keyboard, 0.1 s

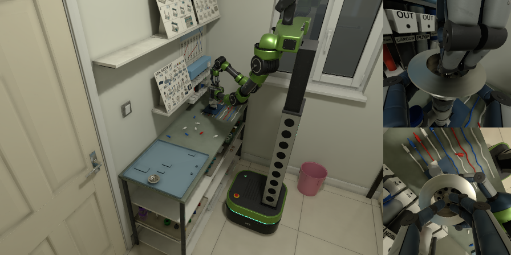R 206 944 2103, 2 100 -4, 55 -4 -83, 6, tips 0 -12 145, 12 11 147, -12 11 147. L 208 982 2099, -22 26 94, 97 -1 24, 67, tips 0 42 145, 12 -44 147, -12 -41 147. Base. Camera 1980, 0 56 83, 100 0 0

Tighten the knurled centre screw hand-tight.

R> f1 x1 L> x15
